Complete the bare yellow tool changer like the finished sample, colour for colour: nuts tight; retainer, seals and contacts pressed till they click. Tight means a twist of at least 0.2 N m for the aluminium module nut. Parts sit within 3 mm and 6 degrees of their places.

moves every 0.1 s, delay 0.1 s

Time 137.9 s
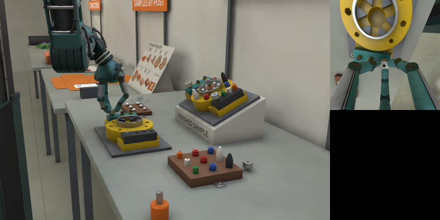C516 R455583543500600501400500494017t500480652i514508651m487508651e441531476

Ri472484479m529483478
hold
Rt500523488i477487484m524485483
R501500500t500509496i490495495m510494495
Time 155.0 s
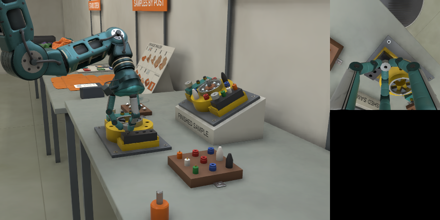C516 R474583497501600500448501585018t500483651i517510652m486508652e416533468

R500498500500500501500t501512494m519494490
Rt501512494m519494490
Rt501512494i481488488m519494490
Rt501512494i481488488m519494490
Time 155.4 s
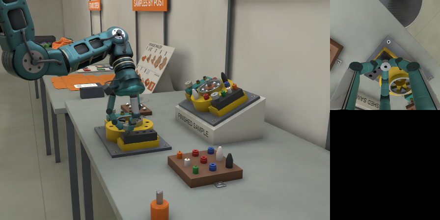C516 R474583497500600500448500585018t500483651i517510652m486508652e416533468

Rt501512494i480488488m519494490
Rt501511495i481489489m517494491
Rt500505497i491494495m509497496
Rt500499500i500500501m500500501
R500499500i501500500m499500500
Rt500499500i501501500m499501500
Rt500498500i501501499m498501499
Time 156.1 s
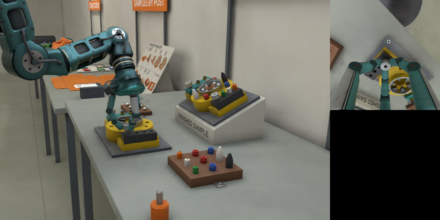C516 R474583497500600500448500585022t500481652i518510653m484509653e416533468

Rt500497500i502501499m497502499
Rt500491500i508504499m491505499
Ri507504500m492505500
Rt500494501i505503501
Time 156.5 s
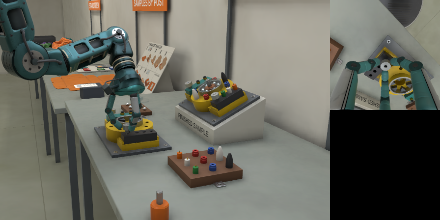C516 R474583497500600500448500585033t500475652i522513652m479512652e416533468

hold
R505501500
R513501500t500499500
R514500503501500501500
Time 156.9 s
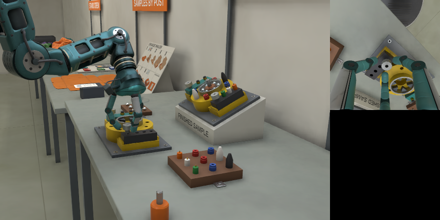C516 R475583497500600500448500585041t500471653i526515653m475514652e417533468

R509500508
R506500510i495497499
R507500510i493496498
R506500507i492495497
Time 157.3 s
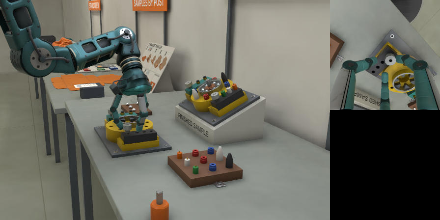C516 R478583500499600501448499585046t500471652i531518654m475514652e420532471

Ri491495497
R502499501i491495497
Ri491495497
Ri491495497
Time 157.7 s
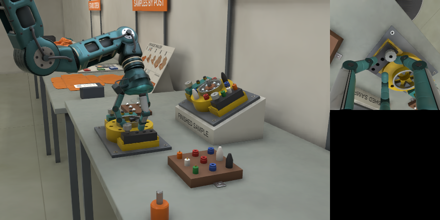C516 R479583502499600501448499585042t500471652i526515652m475514652e422531473

R493500503
R481499509i496498499
R479499507i501500501
R487500499i504503502
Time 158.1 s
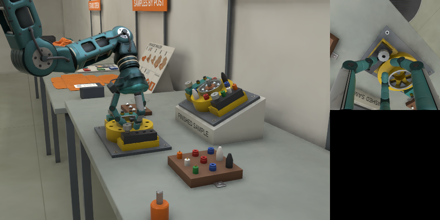C516 R475583504499600501448499585037t500471652i520511650m475514652e420531473

R493501493i505503502
R492501490
R488501490t500503499
R485500492
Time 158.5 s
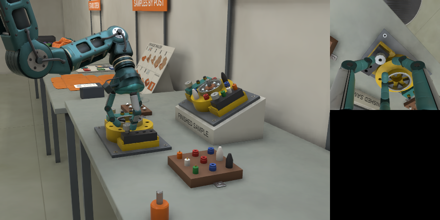C516 R473583502500600501448499585043t500467653i524514652m475514652e417532470

R485500497t500507498
R487500501t500508498
R492500494t500509498
R497501480t500509498
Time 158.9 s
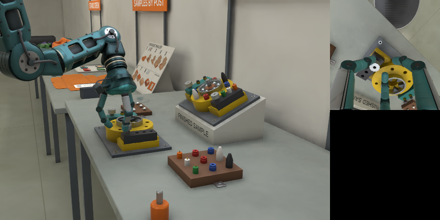C516 R467583500500600500448499585043t500468653i525514652m475514652e414533467

R503501479
R507500489t500499500
R510499497t500496501
R513500498m502499500
